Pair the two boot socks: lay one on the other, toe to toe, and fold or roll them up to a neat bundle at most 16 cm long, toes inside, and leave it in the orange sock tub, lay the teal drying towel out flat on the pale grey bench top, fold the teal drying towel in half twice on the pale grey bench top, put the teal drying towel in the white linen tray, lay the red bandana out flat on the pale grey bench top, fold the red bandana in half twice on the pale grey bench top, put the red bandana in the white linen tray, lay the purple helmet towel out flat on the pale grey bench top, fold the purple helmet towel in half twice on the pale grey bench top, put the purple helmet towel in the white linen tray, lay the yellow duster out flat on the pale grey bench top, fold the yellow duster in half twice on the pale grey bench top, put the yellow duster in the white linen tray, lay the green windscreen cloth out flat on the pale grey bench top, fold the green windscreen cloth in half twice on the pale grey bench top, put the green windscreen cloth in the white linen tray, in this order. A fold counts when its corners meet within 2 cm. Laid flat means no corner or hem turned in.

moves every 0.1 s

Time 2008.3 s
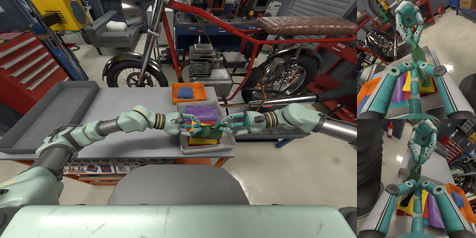C552 R545607320408537509510501599001t500490648i505507647m496507647e638563261 L517607320592538511512499401002t500509648i505493647m497492646e396600298 E500552

R499531501494514499500 L500531502494486500500
R498525504491516498500e499510497 L500524504491484501500
R498517506488518497500 L500516507488483502500
R499509510486518497500 L499509510486482502500
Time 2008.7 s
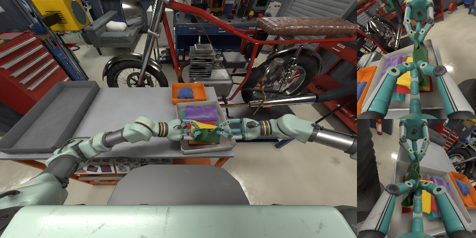C552 R545616322410540519524508597001t500490648i505507647m496507647e638566259 L518616322589540521526492404002t500509648i505493647m497492646e400610291 E500552

R499506512485519497500 L499505512485481503500
R498504514484519496500 L498504514484481503500
R498504515484519496500 L499504514484481503500
R497503515483517495500 L499505515484482504500
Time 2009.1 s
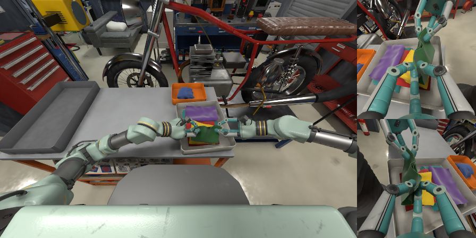C552 R544619326417547530544523587001t500490648i505507647m497507647e637563262 L518619326583547531545477414002t500509648i505493647m497492646e406615291 E500552

R498505515483516495500 L499506515483483505500
R498506514482515494500 L499507515482485506500
R499508514481515493500 L499508516481485506500
R499509515481515493500e487480532 L499510515481486506500
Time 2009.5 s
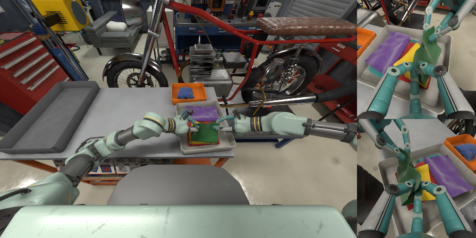C552 R544622332426559533561537570001t500490648i505507647m497507647e635557271 L518622332572559535563463432002t500509648i505493647m497492646e412614295 E500552

R500509516481515492500 L499510515481486506500
R500510516480513492500 L499511514480487507500
R500510516479511492500 L498510515479489507500e522492516
R501511515479509492500 L498510515479491507500e535508503
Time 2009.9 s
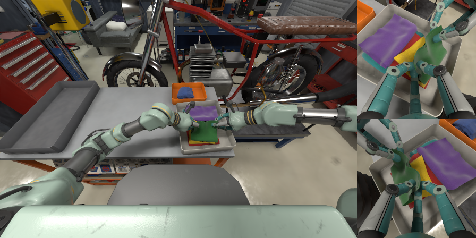C552 R544624337435570530572544553001t500490648i505507647m497507647e630550281 L518625336564570532574456449002t500509649i505493647m497492646e419610302 E500552

R501512514479508492500 L498510515480493507500e559532484
R501511511482507493500 L499508512483494506500e581544469
R501509508485506494500 L498509508486495505500e595544459
R501506504490504496500 L496509503490497504500e579530464
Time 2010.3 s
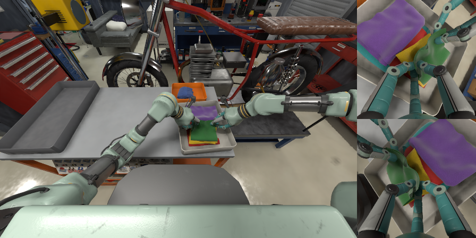C552 R544629341444581517580548535002t500490648i505507647m497507647e624548290 L518629341556580519581451466002t500509649i505493647m497492646e440622294 E500552

Le550515477
L495504499498499502500
hold
hold
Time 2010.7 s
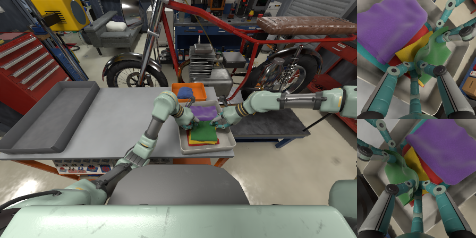C552 R544630342445582515582549531002t500489648i506507647m497507647e621547292 L518631341555582515582451470002t500509649i505493647m497492646e453626288 E500552

R500499499
hold
hold
hold
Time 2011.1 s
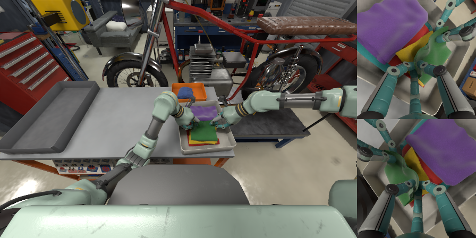C552 R544630342445583515582548531002t500489648i506507647m497507647e622547292 L518631341555582515582451470002t500509649i505493647m497492646e453626288 E500552

hold
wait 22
R500501499498500499500 L496501500500500501500
R500504500496501499500 L495504501499500501500
R499508502492501497500 L495508504498499501500
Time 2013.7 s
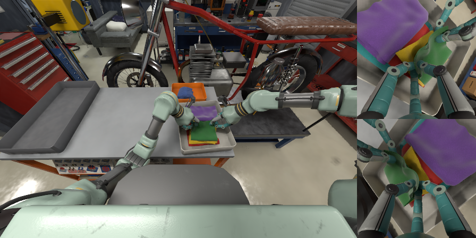C552 R544631343446583513582549530002t500489648i506507647m497507647e621547293 L518632342554583515582451470002t500509649i505493647m497492646e453626288 E500552

R499511504490502497500 L495511506497499501500
R499512506489502496500 L496512508497499501500
R499513506488502496500 L496512508497499501500
R500511505490502496500 L496509507497499501500
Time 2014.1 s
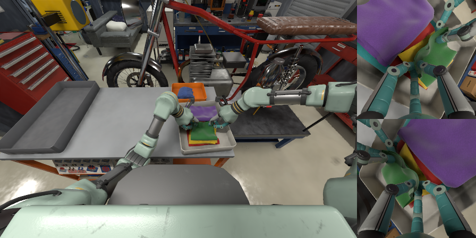C552 R544636345450586503585549522002t500489648i506507647m497507647e616549298 L518636344554583512583451473002t500509649i505493647m497492646e454626288 E500552

R500508503492501497500 L496507505
R500504501
hold
hold
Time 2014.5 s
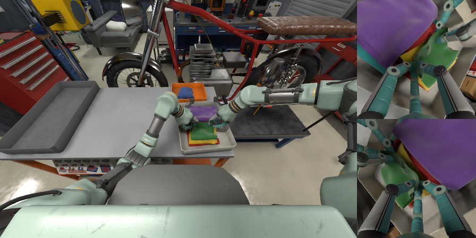C552 R544637346451587499586548519002t500489648i506507647m497507647e613550301 L518638345554584511583450474002t500510649i505493647m497492646e454625288 E500552

hold
Lt500490494i492508494m503508496
Lt500505499i505500500m493502501
hold
Lt500505499i504500500
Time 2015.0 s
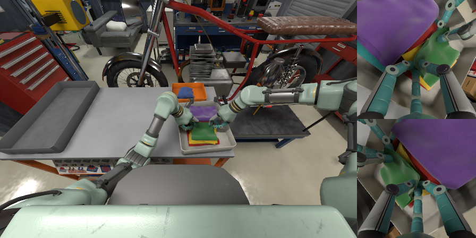C552 R544638346451587499586548519001t500490648i505506647m497506646e613550301 L517638345553584511583451475008t500514648i509494647m492494646e454625288 E500552

Rm516486487 Lt500505499
Lt500505499
Lt500505499
Lt500505499
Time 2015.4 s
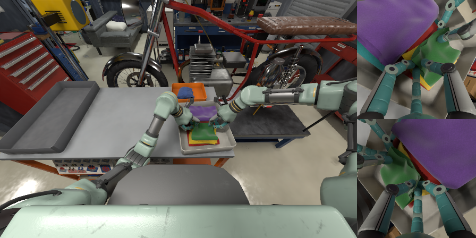C552 R544638346451587499586548519001t500490648i505506647m497506646e614550301 L517638345553584511583451474013t500520647i510494647m490494647e453625288 E500552

Lt500506499
Lt500507500
Lt500508500
Lt500509501
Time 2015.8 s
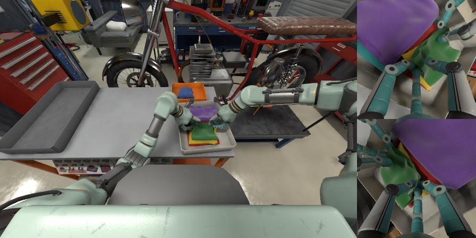C552 R544638345451587499586548519001t500490648i505506647m497506646e613550301 L517638345553584511583451474019t500529646i510494647m490494647e453625288 E500552

Lt500506500
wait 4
L498498498
hold
hold
